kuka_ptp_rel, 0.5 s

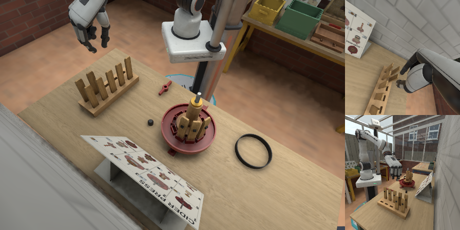R joints -33 -4 116 -14 38 -7, 506 299 310, -1 -6 -100, 85 53 -4, 10, tips 21 44 177, 22 89 178, 9 62 106, -14 57 93, -30 55 84. Torso joints 512. Base. Camera 383 941 783, -18 -51 -84, -98 20 8

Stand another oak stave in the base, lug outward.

PTP_REL {A1 7.08, A2 4.83, A3 -3.78, A4 26.77, A5 5.10, A6 -47.21}
GRIP(10.7)
